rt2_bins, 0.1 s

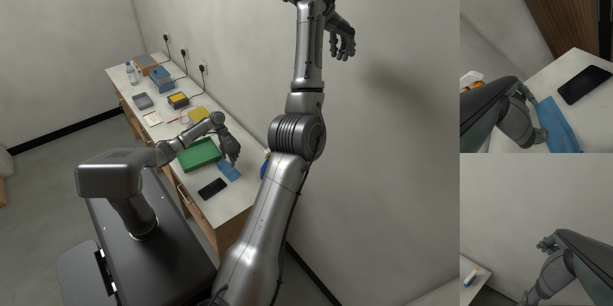R 699 122 1628, 0 0 -100, 100 0 0, 114, tips 18 -13 147, 25 124 148, 5 125 149, -15 125 145, -33 123 122. L 564 457 934, 0 -1 -100, -4 100 -1, 35, tips 18 -19 148, 18 -93 149, 8 -52 88, -12 -48 78, -25 -47 71. Camera 76 -340 2038, 35 57 -74, 83 -56 -3

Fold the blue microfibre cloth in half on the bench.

0 128 128 128 128 128 128 0 128 128 128 128 128 128 128 128 128 128 128 128 128 128 128 127 128 117 128 128 128 176 128 128 128 128 128 128 128 128 128 128 128 128 128 128 128
